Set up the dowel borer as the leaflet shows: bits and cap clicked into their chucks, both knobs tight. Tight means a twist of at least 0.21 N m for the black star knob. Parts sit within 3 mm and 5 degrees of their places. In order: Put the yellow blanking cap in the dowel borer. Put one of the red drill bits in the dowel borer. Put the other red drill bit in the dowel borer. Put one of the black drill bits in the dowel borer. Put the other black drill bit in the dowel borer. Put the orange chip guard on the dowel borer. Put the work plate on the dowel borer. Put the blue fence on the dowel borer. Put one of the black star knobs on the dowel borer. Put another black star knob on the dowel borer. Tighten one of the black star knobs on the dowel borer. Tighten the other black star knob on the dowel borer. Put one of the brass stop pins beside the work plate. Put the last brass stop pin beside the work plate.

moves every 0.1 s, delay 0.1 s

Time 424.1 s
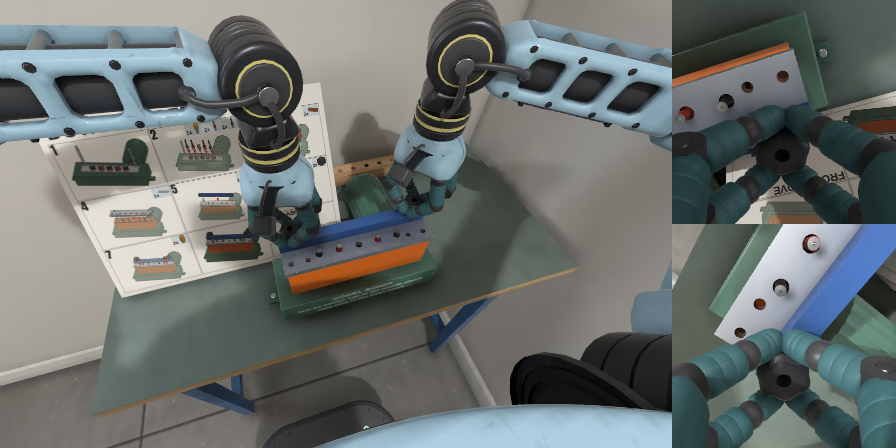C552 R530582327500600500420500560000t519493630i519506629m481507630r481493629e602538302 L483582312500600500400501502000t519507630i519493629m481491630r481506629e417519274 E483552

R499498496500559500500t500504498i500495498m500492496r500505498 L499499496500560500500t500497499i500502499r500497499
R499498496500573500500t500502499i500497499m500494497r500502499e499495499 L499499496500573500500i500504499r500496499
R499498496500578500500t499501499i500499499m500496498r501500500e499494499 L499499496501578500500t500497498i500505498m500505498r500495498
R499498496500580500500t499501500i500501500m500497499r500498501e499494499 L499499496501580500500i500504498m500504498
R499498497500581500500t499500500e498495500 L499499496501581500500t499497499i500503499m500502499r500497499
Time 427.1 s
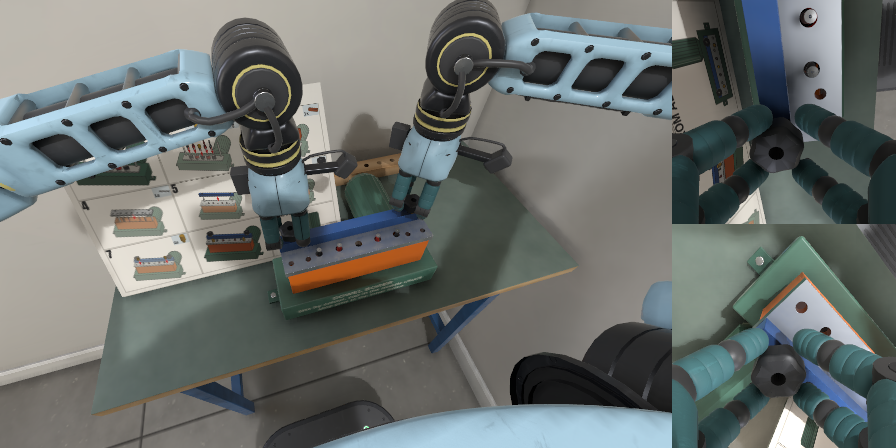C552 R530582326500600500455500411013t519484631i519513630m481513630r481483631e602531300 L483582312500600500517500401012t519514630i519486630m481483631r481513630e414539280 E483552

R499499499500420500500i500503501m500500501 L499499499500420500500i500495500m500502500r500502500
R500499498500420500500m500498500 L500500499500420500500i500502500
R500499498500420500500 L500499498500420500500i500505500e500488497
R500499499500420500500e501503501 L500499499501421500500
R499500499500421501500 L499499499501421500500
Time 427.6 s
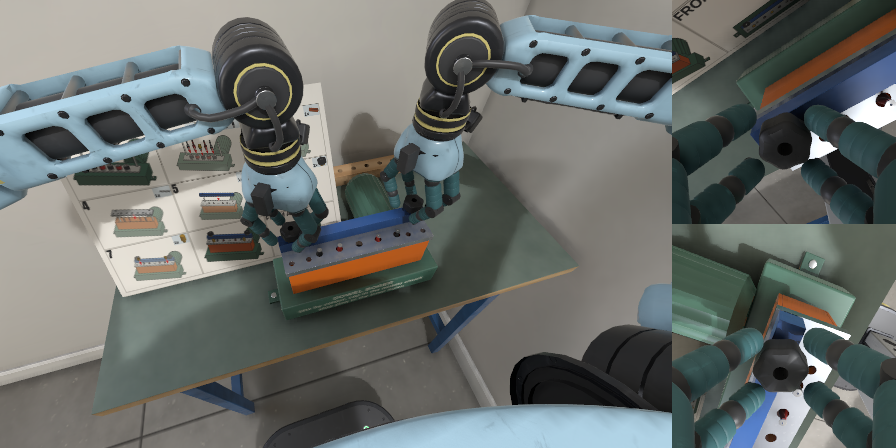C552 R530582326500600499570499429022t519481631i519519631m481520631r481480631e602534301 L483582312500600500599500483025t518519631i519478631m481480631r481519631e415536280 E483552

R499499499500421501500 L499499499500420500500
R499499499500420501500e500503501 L499500498500420500500
R500499499500420500500 L499500498500420500500
R499499499501420500500 L500500499500420500500
R499500498501420500500 L500499499500420500500
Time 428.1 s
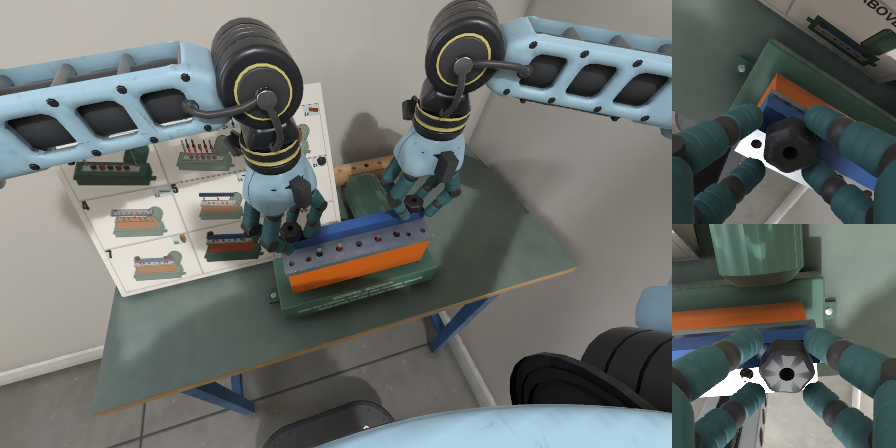C552 R530582326500600499595500532022t519481631i519519631m481520631r481480631e602535302 L483582312500600500558500581023t518519631i519480631m481481631r481519631e415531278 E483552

R499500498500420500500e500502501 L500499499500420500500
R500500499500420500500 L499499499500421500500
R500499499500421500500t500502499i500497499m500497499r500503499 L499499499500421500500t500498499i500503499m500503499r500497499
R500499499500421500500t500506498i500491497m500492497r500508497 L499499499500421500500t500494498i500509497m500508497r500491497
R499499499500421500500t500505500i500495500m500496500r500504500e499502501 L499499499500420500500t500496500i500504500m500504500r500496500e504483494
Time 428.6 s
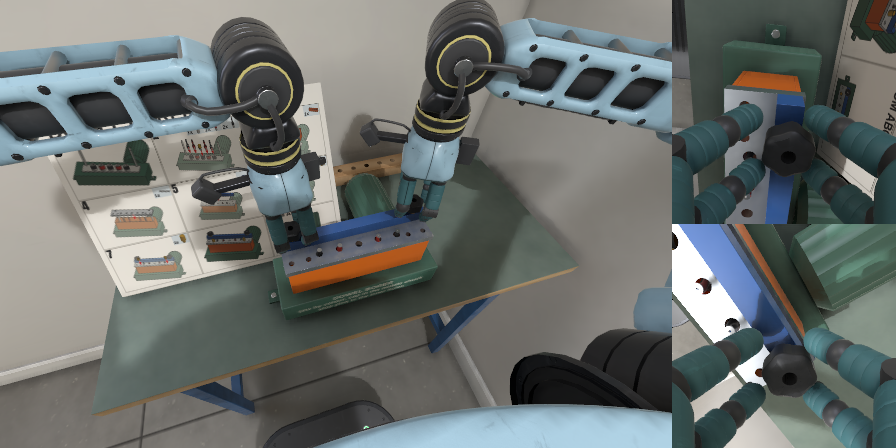C552 R530582326500600500512500599021t519481631i519519631m481519631r481481631e602536302 L483582312500600500452500588022t518519631i519481631m481481631r481519631e415526277 E483552

R499500499500420500500i500497501m500497501r500502501 L499499498500420500500i500503501m500502501r500497501
R499499499500433500500t500502501i500498501m500499502r500501502 L499499498500433500500t500498501i500501501m500497501r500504501
R498499498500457500500t500504500i500496500m500498501r500503501 L499499498500457500500t500497501i500503501m500497501r500504501
Rt500504500i500496500m500497501r500504500 Lt500496500i500504500
Rt500501500i500499500m500499500r500501500 Lt501500500i500499500m500501500r500499500
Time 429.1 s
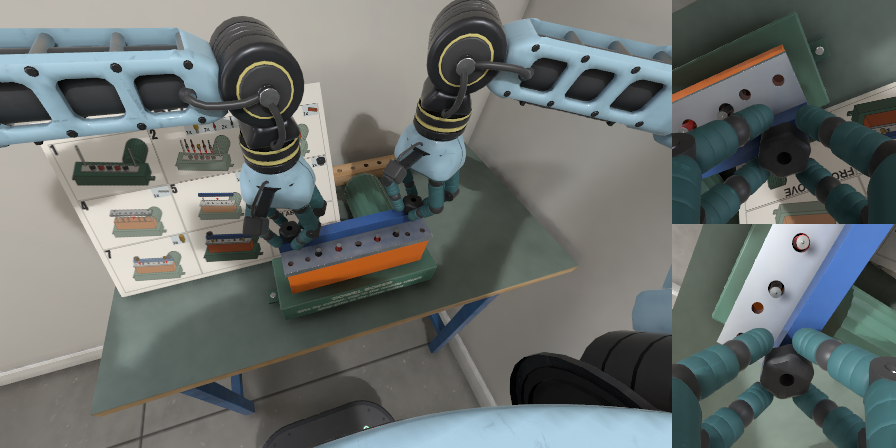C552 R530582327500600501424499565008t519487631i519512631m481512631r481486631e602537302 L483582312500600500400500508011t518513631i519487631m481483631r481516631e416520275 E483552

Rt500504499i500494498m500494498r500507498 Lt500497498i500505498m500508498r500492498
Rt500507497i500489495m500488495r500512495 Lt500493497i500511495m500514495r500486495
Rt500510496i500485493m500484493r500516493 Lt500498500i500502500m500504500r500501500
Lt500501501i500499501m500502500r500498500
R500499497500506500500r500515493 L499500498500506500500t500497499i500505498m500509497r500490497
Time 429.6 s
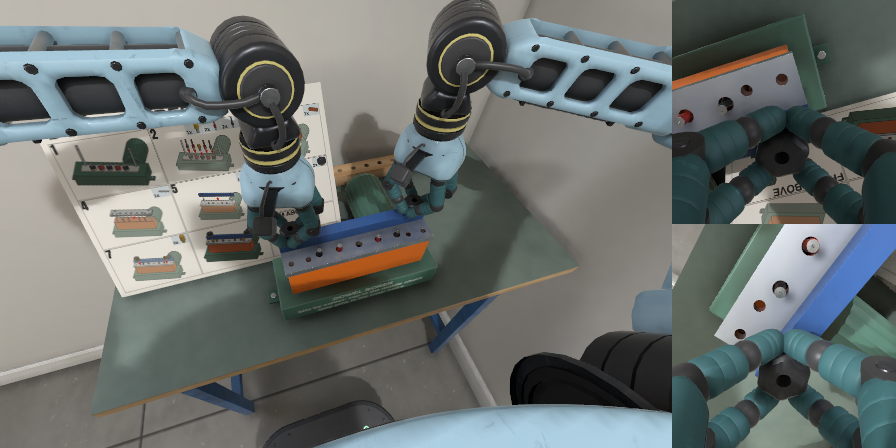C552 R530582326500600501420499560000t519493629i519507629m481510630r481490630e602538302 L483582312500600500400500502000t518508629i519494628m481487630r481513630e417519274 E483552

R500500497500528500500i500489495r500514494 L499500498500527500500t500489494i500517491m500520490r500478490
R500500498500551500500t500505498m500488495r500512495e499497500 L500501499500551499500t500482489i500527482m500530481r500468481
R499500498500569500500t500504498i500491496m500489495r500510495 L500500499500569500500r500473483
R499500498500577500500i500492497m500490496r500508496 L499499498500577500500t500486493i500521486m500526484r500475485
R500500498500580500500t500501499i500496498m500492496r500506497e498496500 L499499498501580500500m500525485r500476485
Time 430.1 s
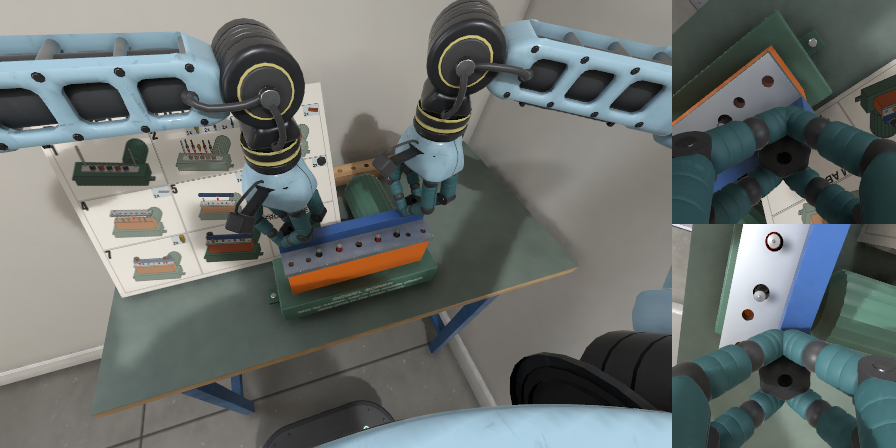C552 R530582326500600500453500588000t519495629i519504629m481508630r481493630e602537302 L483583312500600499410500544000t519504627i519498627m481493628r481507628e416522275 E483552

R500499498500581500500m500493497r500505498 L499499498500580500500t499487493m500524485
R500499497500582500500t499500500i500497498 L499499498500580500500t499487493i500520487m500523486r500477486
R500499497500582500500t500501500i500496499m500492497e499495499 L500499498500580500500t499489494i500517489m500520488r500480488
R500500497500582500500t500503499i500494497m500490496r500507496 L500499498500580500500t499490495i500515491m500518490r500481490
R500500497500581500500r500508496 L500499498500580499500t499491496i500514492m500517491r500483491
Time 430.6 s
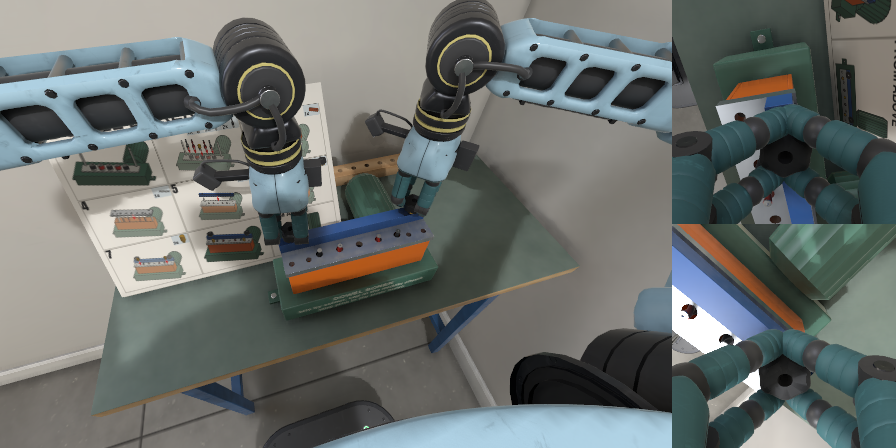C552 R530582327500600500558500581000t519494629i519505629m481509630r481493630e602536301 L483582312499600499501501600000t520504628i519498627m481493628r481507628e415528277 E483552

R500500497500581500500r500507497 L500499498500580499500t499492496i500513493m500515492r500484492
R500499496500581500500i500495498m500491496e499494499 L500499497500580500500t499493497i500512494m500514493r500485493
R499499496500581500500t499502500i500496499m500492497r500506498 L500500497501580500500t499494497i500510495m500513494r500487494
R499499496500581500500m500493497r500505498 L500500497500580500500t499495497i500509495m500511494r500488494
R499500496500581500500t499501500i500497499 L500500496500580500500t499496498i500507496m500510495r500489495
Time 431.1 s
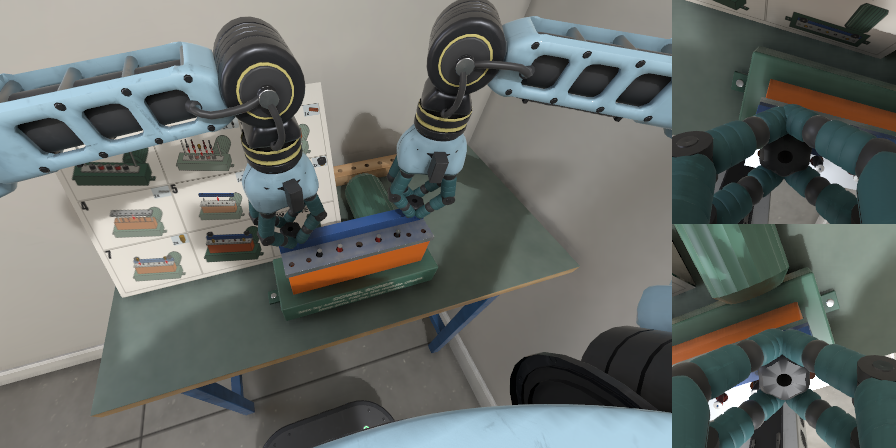C552 R530582327500600500599500483000t519495629i519504629m481508630r481493630e602534300 L483582312499600500590501543000t520504628i519498628m481493629r481508629e415534279 E483552

R499500496500582500500i500499499m500495498r500504498 L500500496500580500500t499497499i500506497m500509496r500491496e500508502
R499500496500582499500t500499500i500501500m500497499r500502499 L499500496500580499500t499498499i500505497m500508496e499507501
R498500497499581499500i500502501m500498500r500501500e498494500 L499500496500580500500
R498500497499581500500t500499500i500503501m500499500r500501500 L499500496500580500500t499498499r500492496
R498500497500581500500i500502501r500502499 L499500496500580500500t499497499m500509496r500491496
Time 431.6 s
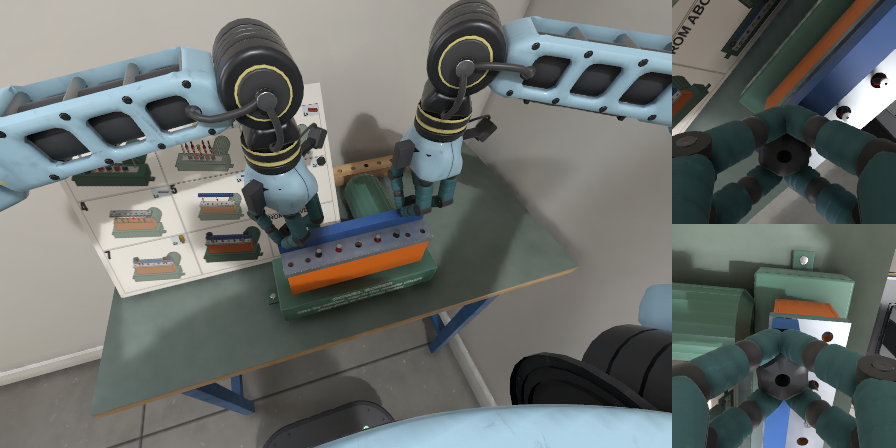C552 R530582326500600500538500407000t519493630i519504629m481508630r481492630e602533300 L483582313500600500585500447000t520504628i519497628m481492629r481508629e414537279 E483552

R498500497500582500500t500501500i500501501m500498499r500503499e499494499 L498500497499580500500i500507497m500510496
R499500498500581500500m500497499r500504499 L498500497500580500500t499497499i500508497r500490496
R499500498500581500500t500503499i500499499m500496498r500505498 L498500497500580500500
R499500498500570500500t500502499i500499499m500497499r500503498 L498500497500569500500t499498499i500506497m500509495r500492496
R499500498500529500500t500500499i500499500m500499500r500501500 L498500498500527501500t499503500i500501499m500504497r500497498
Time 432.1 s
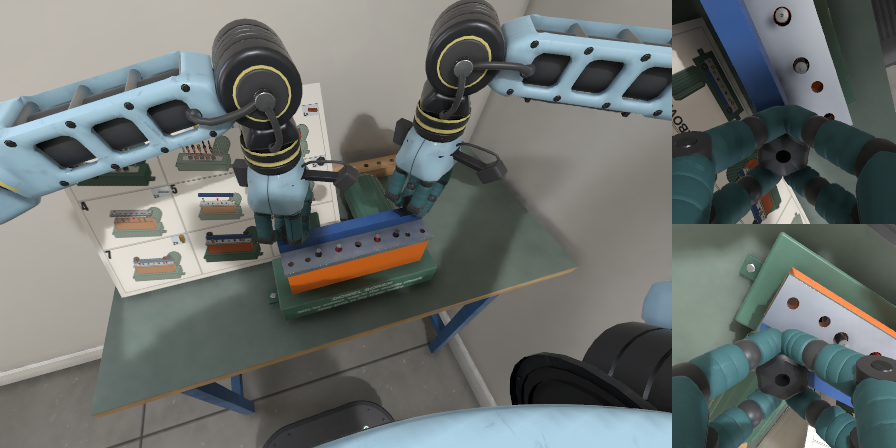C552 R530583327499600500425500434000t519493630i519505629m481508630r481492630e602531300 L483583313501600500478501403000t520503628i519497628m481491630r481507629e414540280 E483552

R499499498500483500500t500498500i500501500m500502500r500498500e500500500 L498500498500480500500t499511502i500491502m500495500r500506501
R499499498500449500500t500496500i500504500m500504500r500496500 L498500498500445500500t499515503i500485503m500490502r500512502
R499500498500433500500t500493501i500507500m500506500r500494500 L498499498500429500500t499514503i500483504m500490502r500513503
R500500498500428500500t500490501i500513501m500511500r500491500 L499500499500423500500t500507501i500484502m500491501
R500500499500427499500i500514501m500512501r500491500e499503502 L499500499500422500500i500488501m500496500r500504500
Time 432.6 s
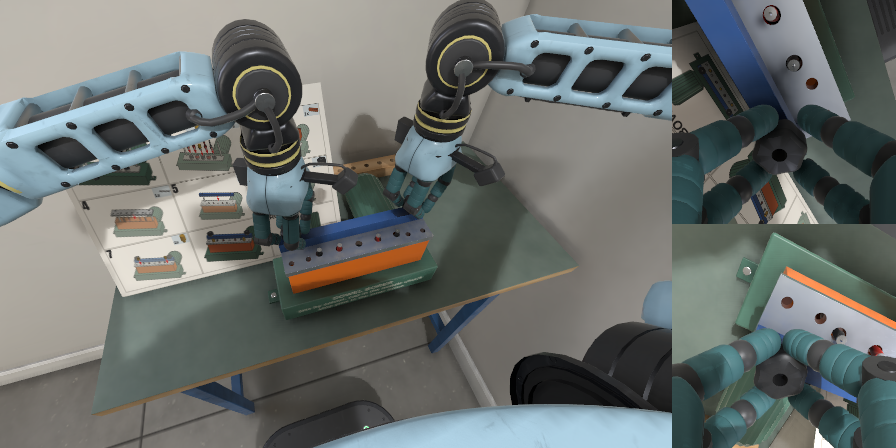C552 R530582327499600500434500425003t519489630i519508629m481511630r481486631e602531300 L483582312500600500493500400014t518517631i519487630m481484631r481516631e415540281 E483552

R499499499500427499500t499493501i500508501m500507501 L499500499500422500500i500494500m500499500r500501500
R499499499500427500500t499497501i500503501m500502501r500499500 L500499499500423500500i500501500m500501500e500490498
R499499499500427500500r500502500 L500499499500423500500i500504500
R500500499500427500500m500499500 L500499499500423500500
R500500499500427500500e500501501 L500499499501423500500
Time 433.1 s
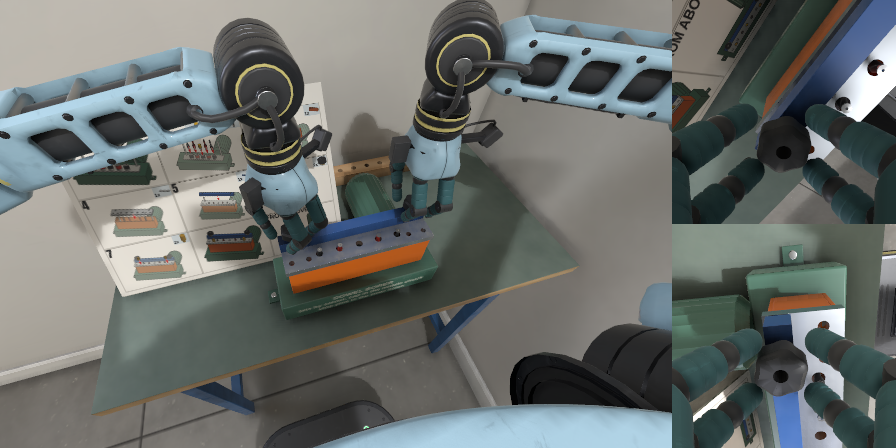C552 R530582327500600499520499402023t518480631i519520631m481520631r481479631e602533301 L483582313500600500579500439026t519519631i519477631m481480631r481520631e415537280 E483552

R500499498500427500500t500501500i500499500m500498500 L499500499501423500500
R499499498500427500500t500506498i500492497m500491497r500507498 L499499498500423500500
R499499498500427500500t500505500i500495500m500495500r500504500 L499499498500423500500
R499500499500427501500t500504500m500496500 L499500499500423500500
R499500499500432501500t500498501i500498501m500498501r500502501e500503501 L499500499500423500500t500499500i500502500m500501500r500498500
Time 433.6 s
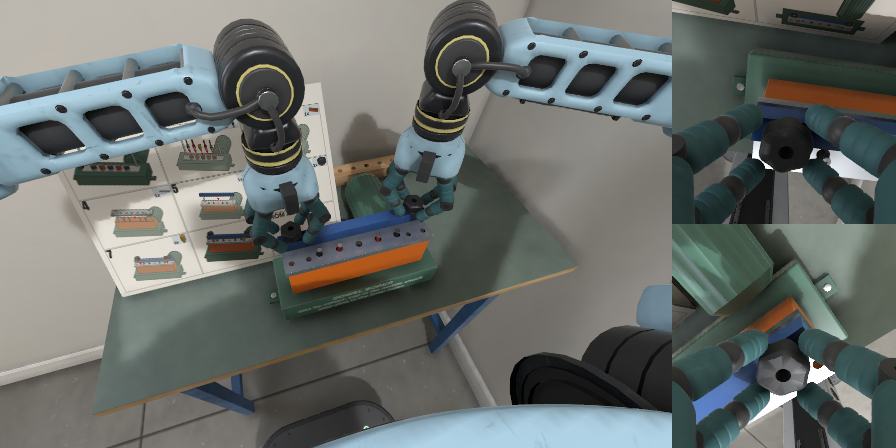C552 R530582327501600500597499476014t518484630i519515630m481515630r481484630e602534302 L483582313500600500586500551023t519519631i519480631m481481631r481520631e415533279 E483552

R500499499500452501500i500499501m500496501r500503501 L500500498500423500500t500495498i500509497m500508497r500491497
Ri500501500m500496500r500504500 L500499498500423500500t500495500i500505500m500505500r500495500e502486496
Ri500500499r500505500 L499499499500423500500i500504500r500496500
Rt500509497i500486495m500489495r500511495 L499499499500429500500t500498501i500502501m500502501r500498501
Rt500520491i500470485m500474485r500525486 L499499499500449500500t500496501i500504501m500503501r500496501
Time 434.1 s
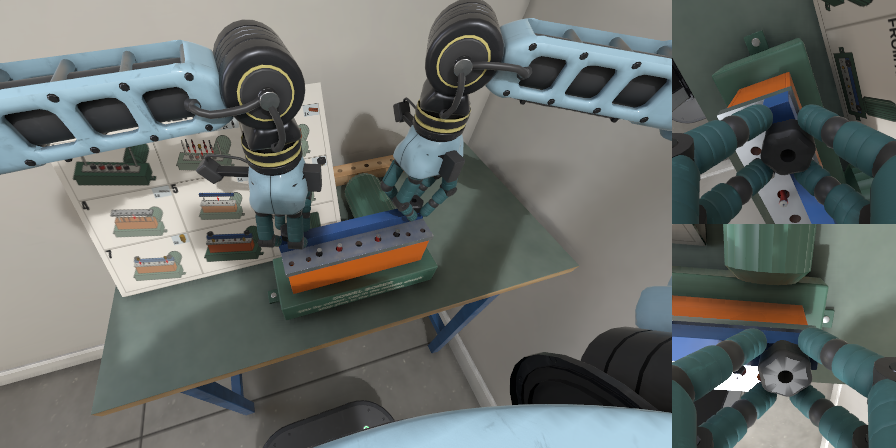C552 R530583327500600499593500537017t518483631i519516631m481511631r481488631e602535302 L483583312500600500506500600013t519515630i519486630m481485630r481514630e415528278 E483552

Rt500528485i500461473m500465473r500534474 Lt500495500m500504500
Rt500522487i500467475m500467474 Lt500498499i500503499m500503499r500497499
R498498497501500500500t500521488i500469478m500470477r500527480 Lt500488494i500519490m500518491r500483491
Rt500517491i500473482m500472480r500524483 Lt500480488i500531480m500529482r500471481
Rt499519489i500471479m500470476r500527480
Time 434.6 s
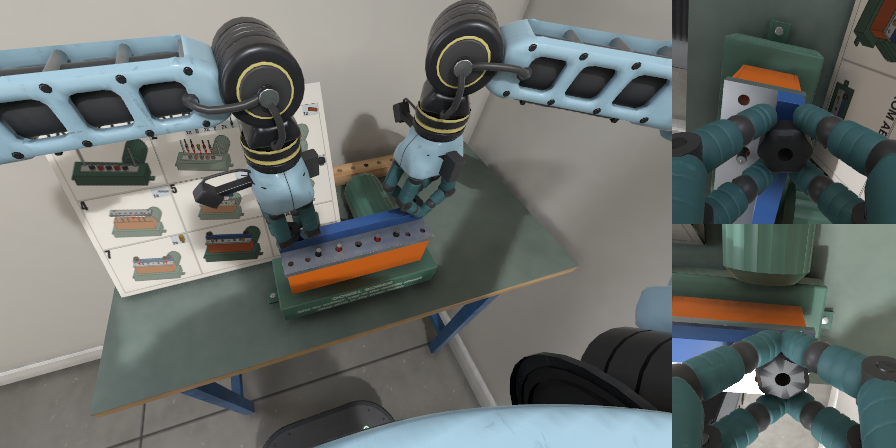C552 R530583327500600499593500538000t519493627i519505628m481504628r481498626e602535301 L483582312500600500453500588007t519512631i519489631m481490630r481510630e415526277 E483552

Rt499517491i500472480m500471478r500525482 Lt499482491i500521487m500526484r500477485
R498498498500510500500i500472481m500471479r500525483 L498498498500510500500t499482491i500523485m500526483r500476484
R498497498500526500500t499516491i500473482m500472480r500523483 L498498497500525500500t499481490i500524484m500528482r500475483
R497497498500540500500t499516492i500474483m500473481r500523484 L497498497500540500500t499482490m500527482
R497497498500549500500t499515492i500475484m500474482r500522485 L497498497500548500500t499483491i500523485m500526484r500476485
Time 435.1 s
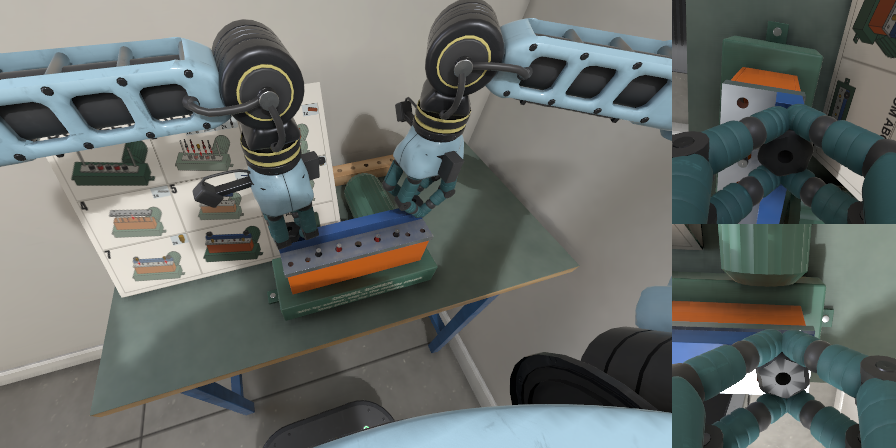C552 R530583326500600500596500529000t519493628i519505628m481504629r481498627e602535301 L483583312500600499461501592000t520508629i519496628m481493629r481504628e415527277 E483552

R498497498500552500500t499514493i500476485m500475483r500520486e499494499 L498498497501551500500t499484491i500522486m500525484r500477485
R498497498500553500500t499513494i501478487m500477485r500519488 L498498498501552500500t499484492i500521487m500524486r500478486
R498497498501553500500t499512494i501479487m500478485r500518488 L498498498500552500500t499485492i500520487m500523486
R498497498501553500500t499512494i501480488m500479486r500517489 L498498498500552500500t499485493i500519488m500522487r500479487
R498497498500553500500t499511495i501481490m500480488r500516491 L498498498500552500500t499486493i500519489m500521487r500480488
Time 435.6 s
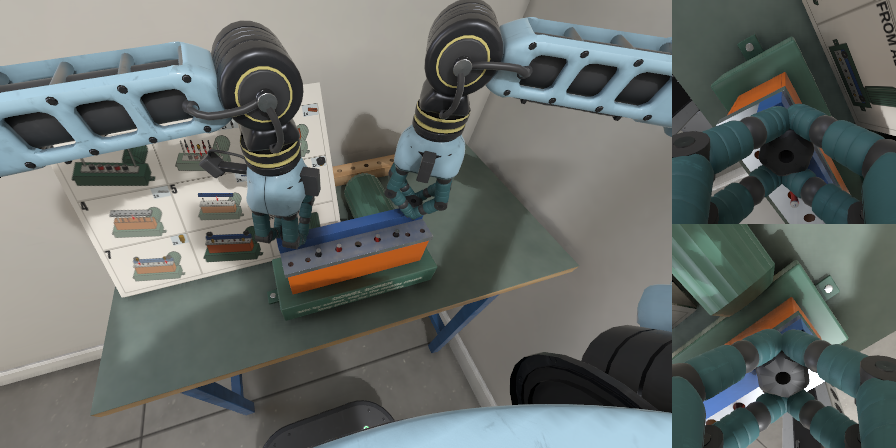C552 R530583326500600499595500468000t519493628i519505629m481504629r481498627e601534301 L483583312500600500520500598000t520508629i519497628m481494629r481505628e414530278 E483552

R498497498500553500500t499510495i501482490m500481488r500515491 L498498498500552500500i500518489m500520488
R498498498500553500500i501483490m500482489 L498498498501552500500t499487493i500517490m500520489r500481489
R498498498500553499500t499509496i501484491m500483490r500514492e499495500 L498498498501552500500t499487494m500519490r500482490
R499498498500552500500i501485492m500484491r500513493 L499498497500552500500t499488494i500516491m500518490
R499497498500552500500t499509496i501486492m500485491r500512493 L499498498500552500500i500515491r500483490
